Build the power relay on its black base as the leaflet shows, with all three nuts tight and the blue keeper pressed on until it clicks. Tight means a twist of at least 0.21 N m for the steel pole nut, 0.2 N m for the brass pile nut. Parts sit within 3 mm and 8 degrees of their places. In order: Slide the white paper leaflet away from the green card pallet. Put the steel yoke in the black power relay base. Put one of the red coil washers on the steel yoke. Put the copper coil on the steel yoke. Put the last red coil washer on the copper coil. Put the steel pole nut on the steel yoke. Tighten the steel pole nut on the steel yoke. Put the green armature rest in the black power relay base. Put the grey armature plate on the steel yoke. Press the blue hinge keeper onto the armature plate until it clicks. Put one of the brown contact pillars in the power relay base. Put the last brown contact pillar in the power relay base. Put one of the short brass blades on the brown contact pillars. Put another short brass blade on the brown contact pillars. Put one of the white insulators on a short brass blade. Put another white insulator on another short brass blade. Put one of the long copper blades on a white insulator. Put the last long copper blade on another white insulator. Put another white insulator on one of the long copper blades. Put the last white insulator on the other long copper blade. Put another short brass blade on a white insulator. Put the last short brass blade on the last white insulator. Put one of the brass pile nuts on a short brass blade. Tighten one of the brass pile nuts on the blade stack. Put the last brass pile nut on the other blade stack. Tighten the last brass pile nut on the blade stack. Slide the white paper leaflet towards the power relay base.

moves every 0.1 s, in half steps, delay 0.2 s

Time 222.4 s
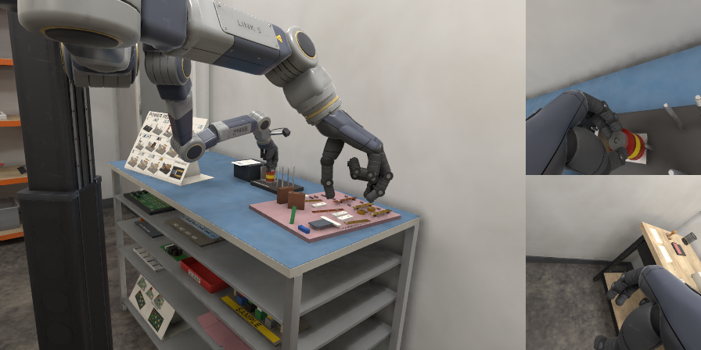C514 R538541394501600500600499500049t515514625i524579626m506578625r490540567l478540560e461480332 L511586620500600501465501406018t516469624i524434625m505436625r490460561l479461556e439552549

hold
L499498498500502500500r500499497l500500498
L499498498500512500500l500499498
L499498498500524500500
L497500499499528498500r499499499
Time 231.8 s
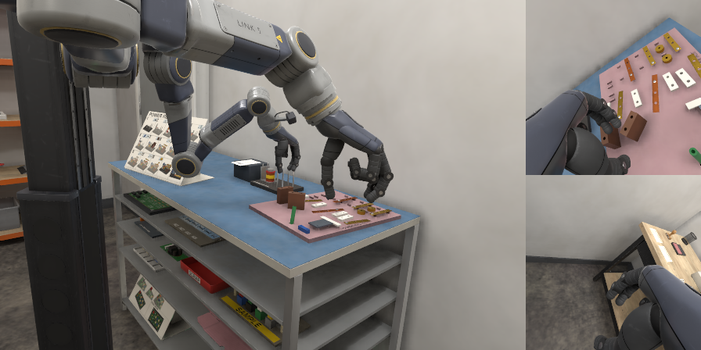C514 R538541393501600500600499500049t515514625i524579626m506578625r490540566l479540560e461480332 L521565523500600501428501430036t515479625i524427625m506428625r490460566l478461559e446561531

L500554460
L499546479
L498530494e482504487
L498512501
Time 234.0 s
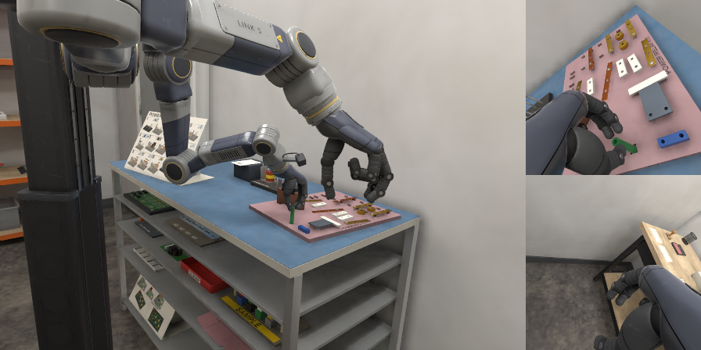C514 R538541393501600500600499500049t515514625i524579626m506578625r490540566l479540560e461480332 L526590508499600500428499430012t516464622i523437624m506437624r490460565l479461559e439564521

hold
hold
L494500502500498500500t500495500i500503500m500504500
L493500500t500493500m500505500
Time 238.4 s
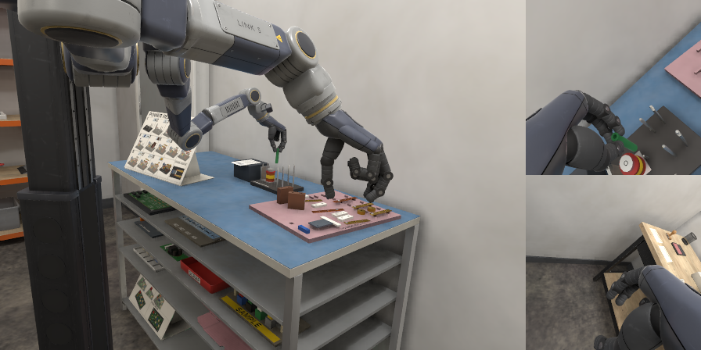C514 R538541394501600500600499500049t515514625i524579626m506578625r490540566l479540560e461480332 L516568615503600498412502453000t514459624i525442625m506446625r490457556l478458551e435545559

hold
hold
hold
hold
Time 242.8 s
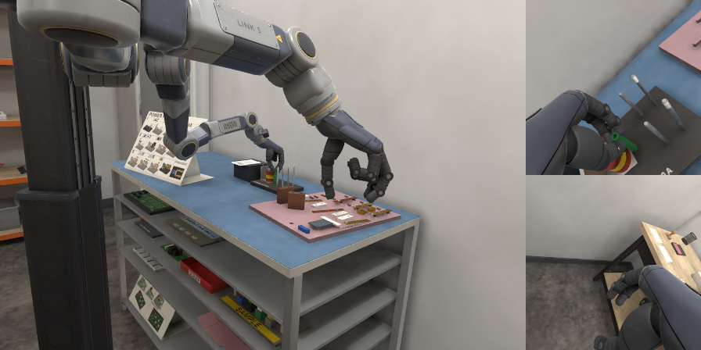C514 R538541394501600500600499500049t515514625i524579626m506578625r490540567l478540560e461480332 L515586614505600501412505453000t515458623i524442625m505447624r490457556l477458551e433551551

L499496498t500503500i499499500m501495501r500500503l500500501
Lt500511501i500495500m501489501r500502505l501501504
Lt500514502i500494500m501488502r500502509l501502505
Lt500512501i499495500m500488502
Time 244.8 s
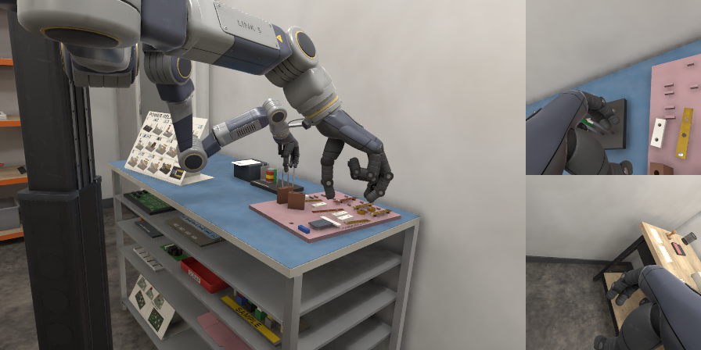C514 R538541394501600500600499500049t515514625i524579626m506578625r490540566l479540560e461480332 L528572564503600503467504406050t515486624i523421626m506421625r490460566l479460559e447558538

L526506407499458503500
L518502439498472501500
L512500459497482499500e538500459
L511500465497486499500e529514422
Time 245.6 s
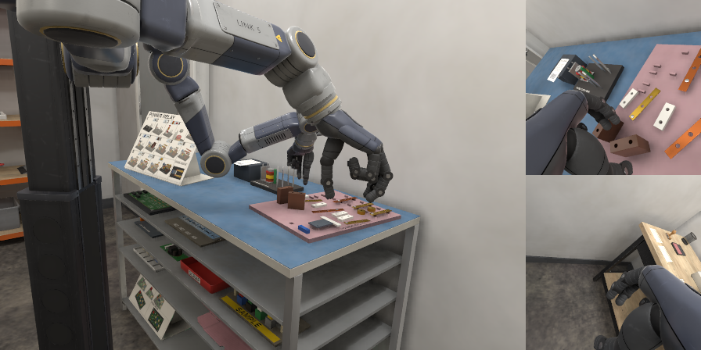C514 R537541393501600500600499499049t515514625i524579626m506578625r490540566l479540560e461480332 L537574536501600502509502400050t515486624i523421626m506421625r490460566l479460559e468557516

L515506438500474500500e532482401
L517508430498472501500e533472403
L521512418497468499500e536458404
L525520406499464498500e538446407
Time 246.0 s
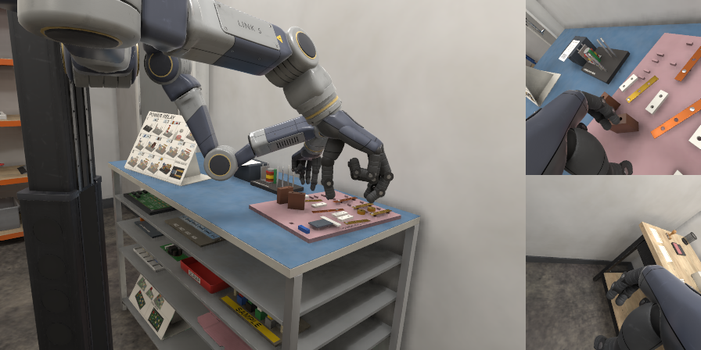C514 R538541393501600500600499500049t515514625i524579626m506578625r490540566l479540560e461480332 L540576523500600501528501404050t515486624i523421626m506421625r490460566l479460559e474553495

L521532411500468500500e532448427
L516540428498476501500
L507538460497482499500
L501532487499488498500
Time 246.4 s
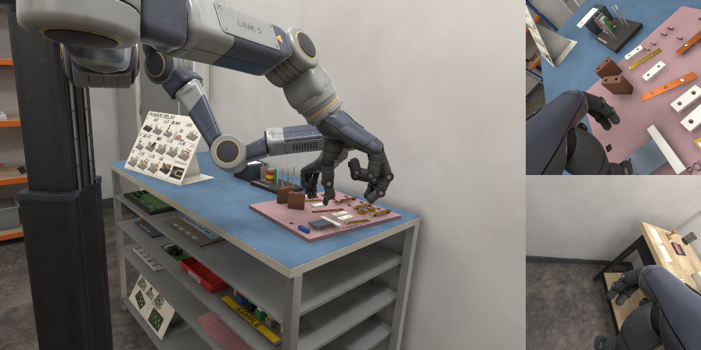C514 R538542393501600500600499499049t515514625i524579626m506578625r490540566l479540560e461480332 L545584502500600501551501414050t515486624i523421626m506421625r490460566l479460559e481543480

L499518498
L498504501
hold
hold
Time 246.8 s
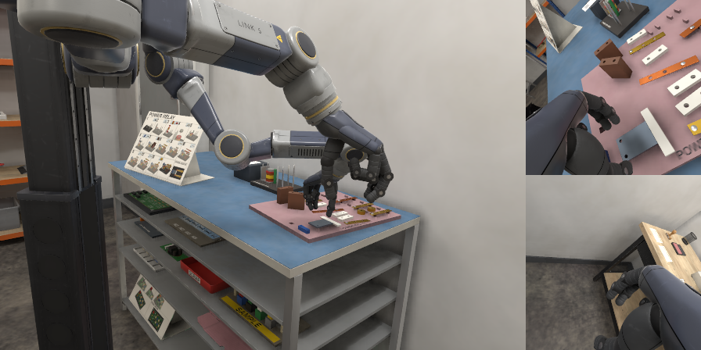C514 R538541394501600500600499500049t515514625i524579626m506578625r490540566l479540560e461480332 L546587501500600501555501416050t515486624i523421626m506421625r490460566l479460559e482542479

hold
hold
L497500507
hold
hold
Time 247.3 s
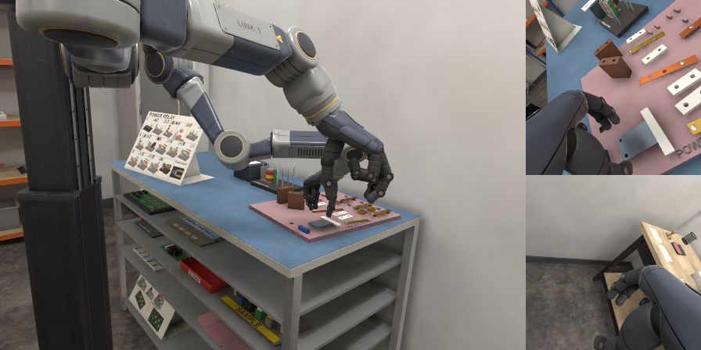C514 R538541393501600500600499500049t515514625i524579626m506578625r490540566l479540560e461480332 L546587501500600501554500416050t515486624i523421626m506421625r490460566l479460559e482542479

hold
L506512510
L512526519498498501500
L512534519
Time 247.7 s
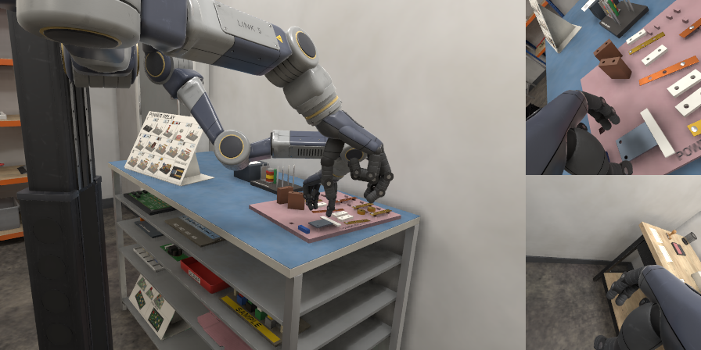C514 R537541393501600500600499500049t515514625i524579626m506578625r490540566l479540560e461480332 L546588502500600501554500416050t515486624i523421626m506421625r490460566l479460559e483542480

L510538515
L504532510
L499522506
L498512504
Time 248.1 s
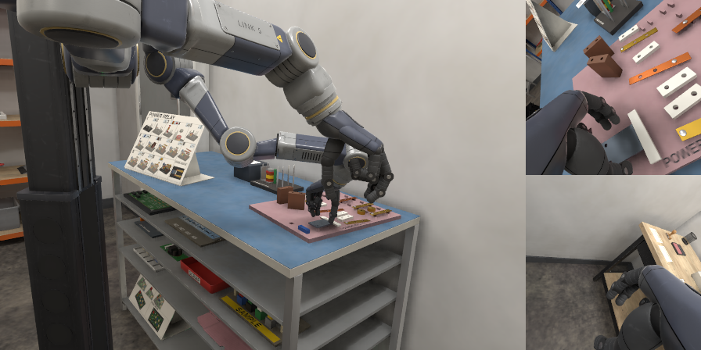C514 R538541393501600500600499500049t515514625i524579626m506578625r490540566l479540560e461480332 L549596505499600500555500417050t515486624i523421626m506421625r490460566l479460559e486540483

hold
hold
hold
Lt500494500i500505500m500505500
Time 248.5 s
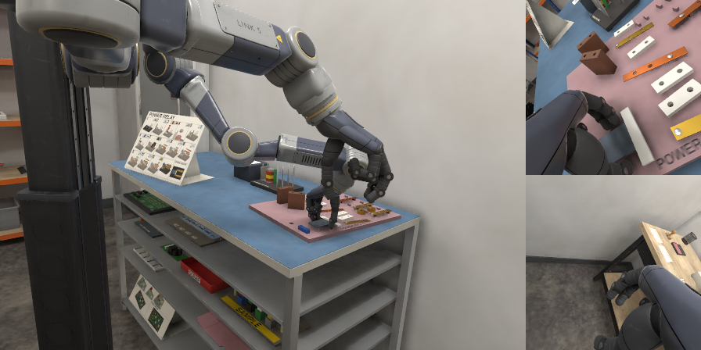C514 R538541393501600500600499500049t515514625i524579626m506578625r490540566l479540560e461480332 L549598505500600500555500417050t515486624i523421626m506421625r490460566l479460559e486540483

hold
Li500505500m500505500
Lt500496500i500505500m500505500
Lt500496500i500506500m500505500
Lt500501500m500505500
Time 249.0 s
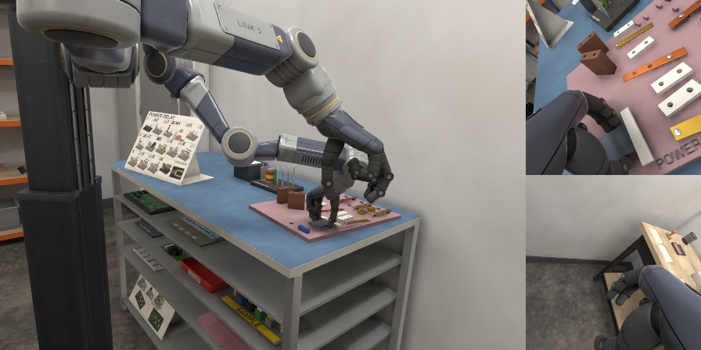C514 R538541393501600500600499500049t515514625i524579626m506578625r490540566l479540560e461480332 L549598505500600500555500417039t515481624i524427626m506427625r490460566l479460559e486540483

Lt500496499i500502499m500502499
Lt501487498i499504499m500504498r500500497l500500498
L497500499t502478495i499507498m500507497
Lt502479495i499508498m500508497r500500497l501500497
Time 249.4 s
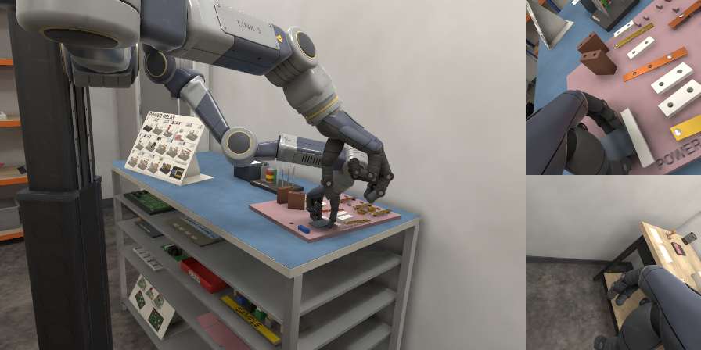C514 R538541393501600500600499500049t515514625i524579626m506578625r490540566l479540560e461480332 L549598505500600500555500417037t515481624i524429625m506429625r490460566l479460559e486540483

Lt502479495i499511498m499510497r500500497
Lr500500497l501499498
L498494504r500500497l500500498
L497476502500502500500t501480495r500500497l500500498
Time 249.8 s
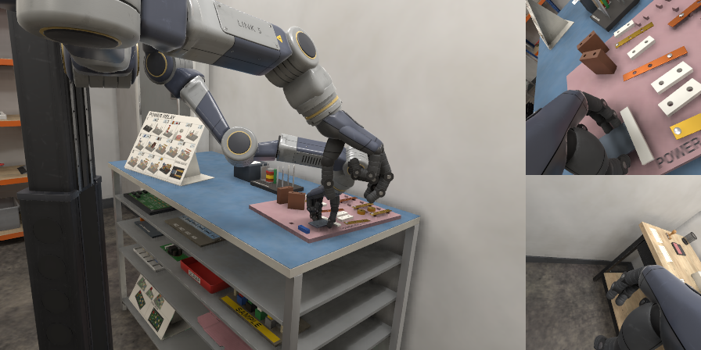C514 R538541393501600500600499500049t515514625i524579626m506578625r490540566l479540560e461480332 L549598505500600500555500417035t515478624i523429625m506428625r490460562l479460556e486540483

L498454504500506500500
L494432513500512500500m500510497r500499497l500499498
L487422527500518500500
L478430547498522501500
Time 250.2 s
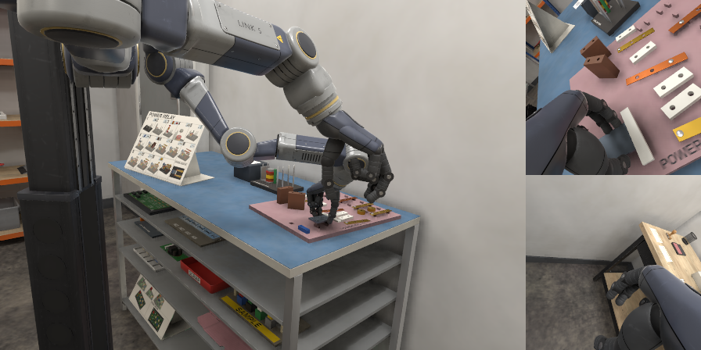C514 R538541393501600500600499500049t515514625i524579626m506578625r490540566l479540560e461480332 L549591506500600500552500415035t515478624i523429626m506429625r490460559l479460554e484542482

L474444564498526501500r500499498l500499498e475524506
L471460578500526500500e473524506
L468472584502528499500e471528518
L467482590503530501500r499499499
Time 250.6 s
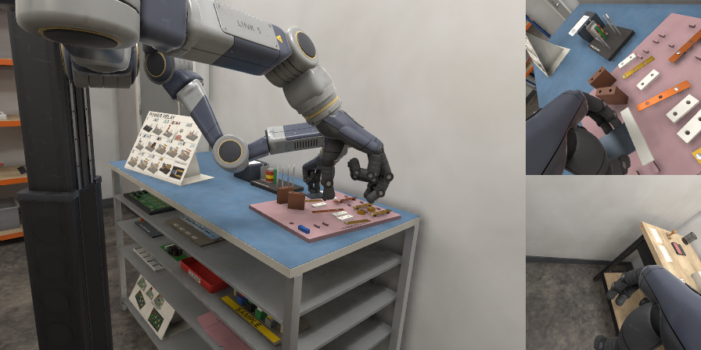C514 R537541393501600500600499500049t515514625i524579626m506578625r490540566l479540560e461480332 L545577517500600499536499407035t515478624i523429626m506429625r490459557l478459552e478547484

L468488591501530502500
L467490590500532500500
L464488589500534500500
L466488588502534499500
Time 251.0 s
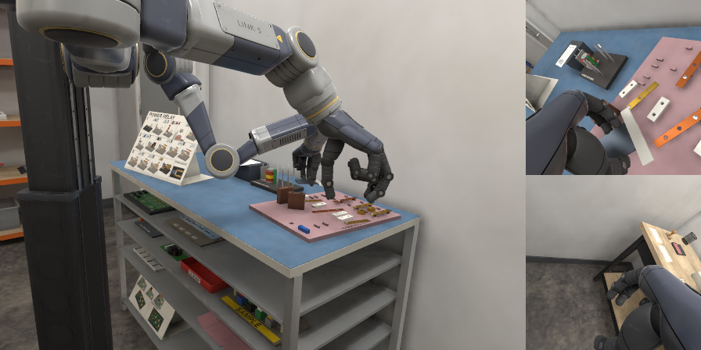C514 R538541393501600500600499500049t515514625i524579626m506578625r490540566l479540560e461480332 L537573539500600499511499401035t515478624i523429626m506429625r490458556l478458551e472554491

L471490588502534499500
L471488588500534500500
L470486590500534500500
L470488590502534499500
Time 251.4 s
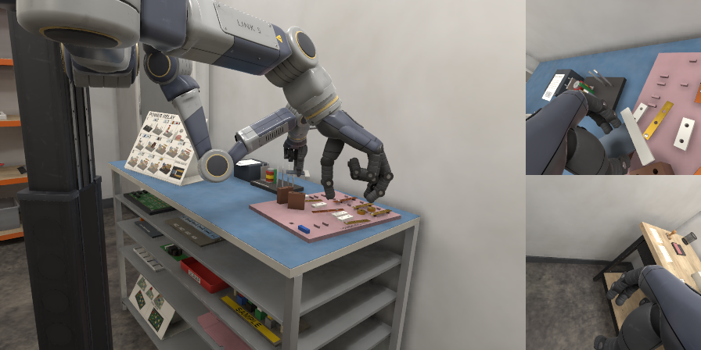C514 R537541393501600500600499500049t515514625i524579626m506578625r490540566l479540560e461480332 L532571556500600500487500401035t515478624i523429626m506429625r490458556l478458551e467558499

L467490590502534499500
L467488590500532500500
L471488588500532500500
L471488588502532499500
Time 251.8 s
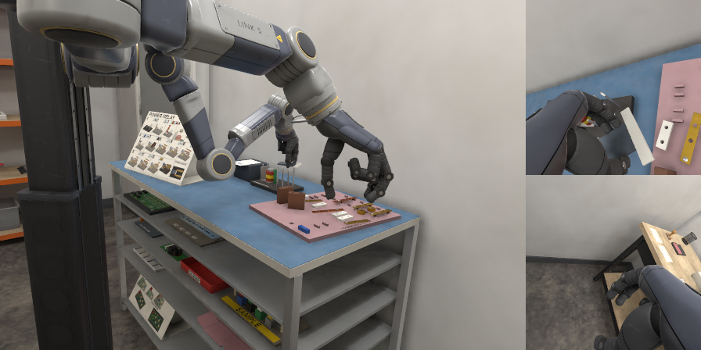C514 R538541394501600500600499500049t515514625i524579626m506578625r490540566l479540560e461480332 L525568577500600500462500407035t515478624i523429626m506429625r490458556l478458551e469557507

L469488589502532499500
L470490590501530497500
L470494590499528498500
L466502588500526500500
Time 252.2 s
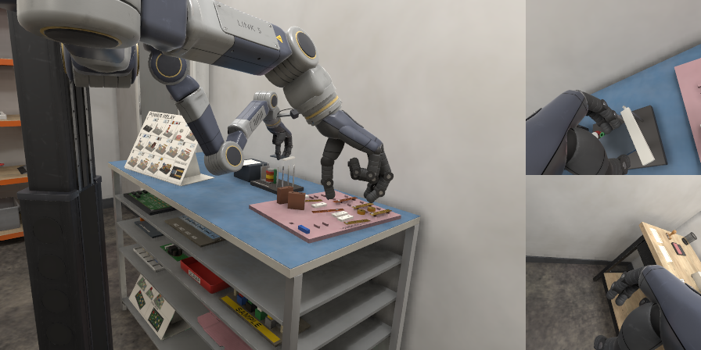C514 R538541394501600500600499500049t515514625i524579626m506578625r490540566l479540560e461480332 L519566599500600500439500421035t515478624i523429626m506429625r490458556l478458551e475553519

L466514584502524499500
L470534569502522499500
L477548550502518499500
L487550525502510499500
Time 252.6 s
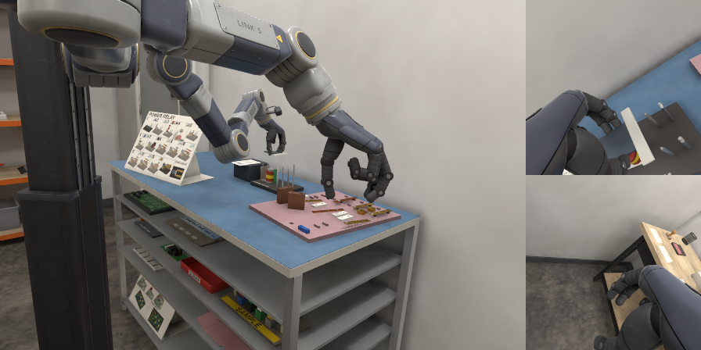C514 R538541394501600500600499500049t515514625i524579626m506578625r490540566l479540560e461480332 L513568616500600499426500432035t515478624i523429626m506429625r490458556l478458551e476547534

L495538508503504501500
L497520499
L498506497500500500500
hold
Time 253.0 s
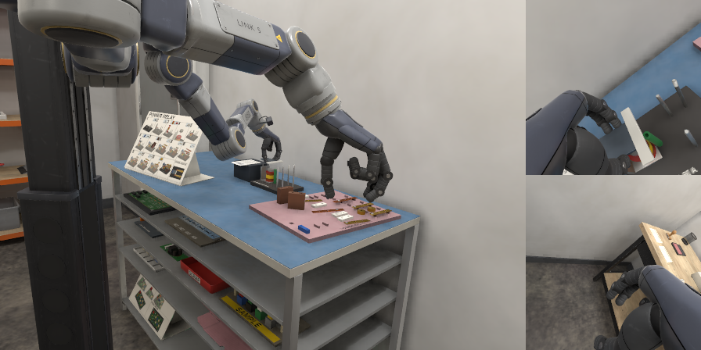C514 R538541394501600500600499500049t515514625i524579626m506578625r490540566l479540560e461480332 L511578621500600500422500438035t515478624i523429626m506429625r490458556l478458551e473548536

hold
hold
hold
hold
L498496497
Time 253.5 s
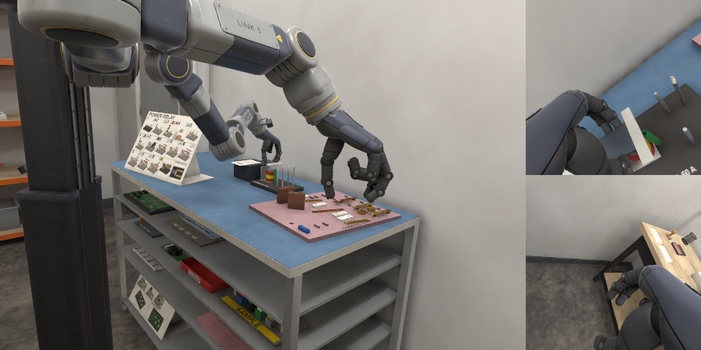C514 R538541394501600500600499500049t515514625i524579626m506578625r490540566l479540560e461480332 L511579621500600500422500438035t515478624i523429626m506429625r490458556l478458551e473548535

hold
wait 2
L497502499497500492500
L498506501499500487500
L498506501499500491500
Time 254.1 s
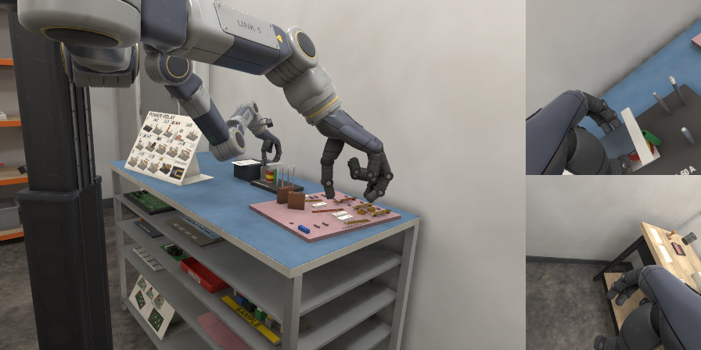C514 R538541394501600500600499500049t515514625i524579626m506578625r490540566l479540560e461480332 L511579621502600499422501438035t515478624i523429626m506429625r490458556l478458551e473548535

L497504499
L497502499
hold
hold
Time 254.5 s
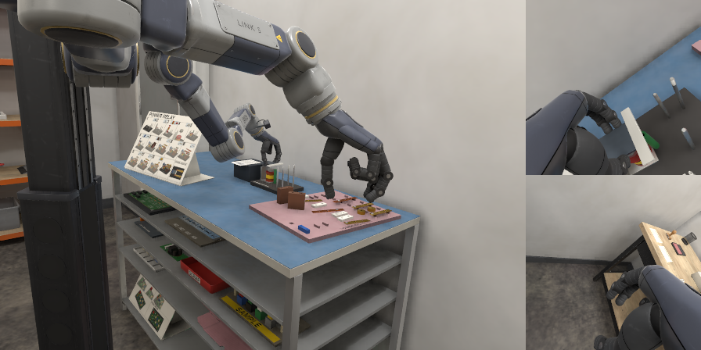C514 R538541394501600500600499500049t515514625i524579626m506578625r490540566l479540560e461480332 L511580621506600498422504438035t515478624i523429626m506429625r490458556l478458551e473549535

hold
L497500499499500498500
L497502499
L497504499501500497500
L499506498
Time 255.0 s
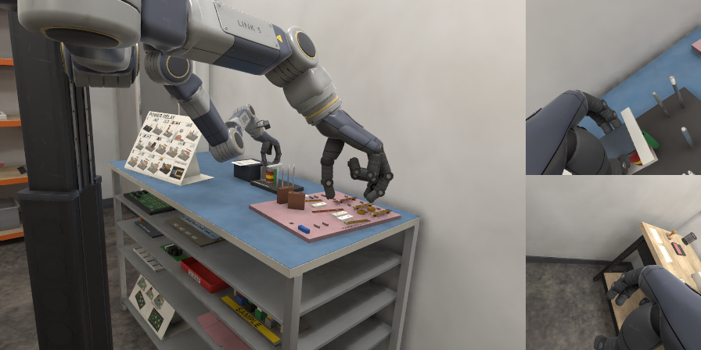C514 R538541394501600500600499500049t515514625i524579626m506578625r490540566l479540560e461480332 L511581621507600498422504438035t515479624i523429626m506429625r490458556l478458551e472549535

L499506498
L499508498
L497508499
L497506499
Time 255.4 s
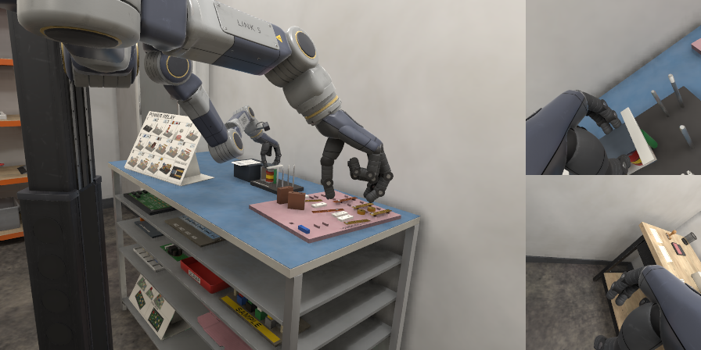C514 R538541394501600500600499500049t515514625i524579626m506578625r490540566l479540560e461480332 L511582621507600498422505438035t515479624i523429626m506429625r490458556l478458551e472550535

L497504499
L499504498
L499504498t500480495i499511497m500509498r500499500
hold
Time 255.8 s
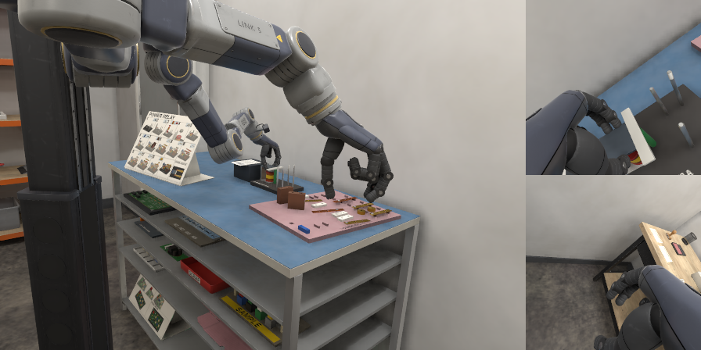C514 R537541394501600500600499500049t515514625i524579626m506578625r490540566l479540560e461480332 L511584621508600499422505438035t515479624i523429626m506429625r490458556l478458551e472550534

hold
Lt500485497i499508498m500507498
Lt500495499i500503499m500502499
Lt500501500i500499500m500499500
Lt500502500i500498500m500498500
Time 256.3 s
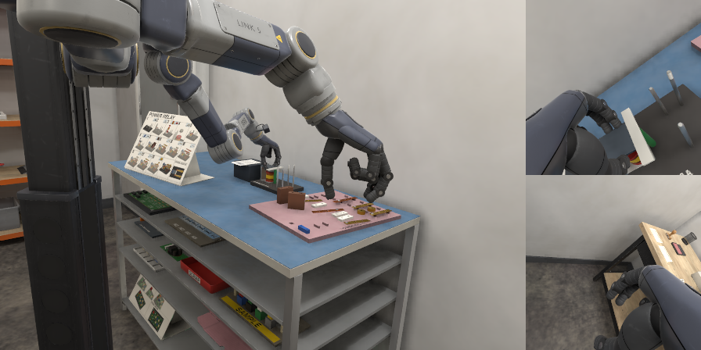C514 R538541394501600500600499500049t515514625i524579626m506578625r490540566l479540560e461480332 L511584621508600498422505438036t514479624i523429625m506428625r490457556l478458551e472550534

Lt500503500i500497500m500497500
Lt500504500i500496500m500496500
Lt500506500i500493500m500494500r500502503l500502504
Lt500504500i500495500r500501503l500501503
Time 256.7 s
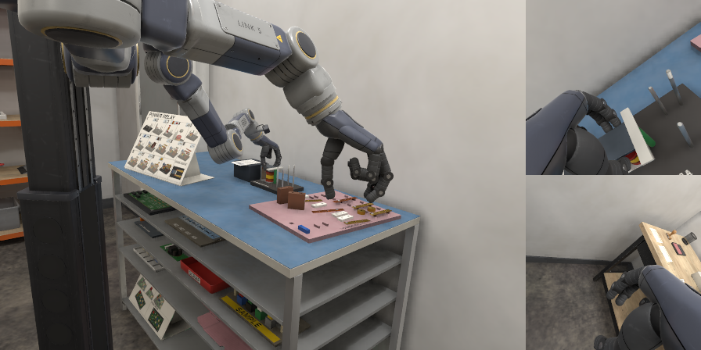C514 R538541394501600500600499500049t515514625i524579626m506578625r490540566l479540560e461480332 L511584621507600498422505438044t514483624i523425625m506425625r490457556l478458551e472550534

Lt501502500r500502507l501502506
L497492499r500501504l501501504
L499472498l500500503
L498454489r500500502l500500502
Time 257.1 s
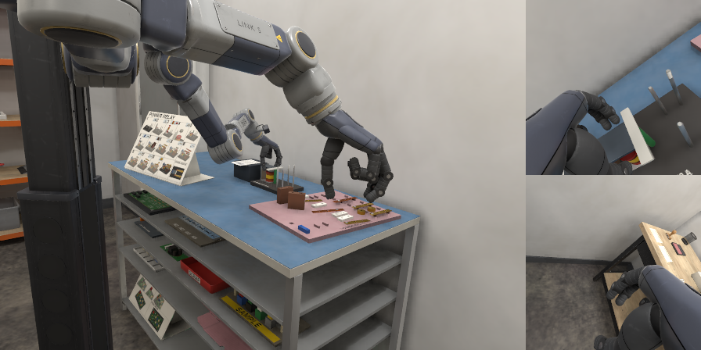C514 R538541394501600500600499500049t515514625i524579626m506578625r490540566l479540560e461480332 L511583621508600498422505438050t515486624i523421625m506421625r490459562l479461557e472550534

L490458454501502502500r500500502
L482472416r500500502
L476488392r500500502l501500501
L472500382498502501500
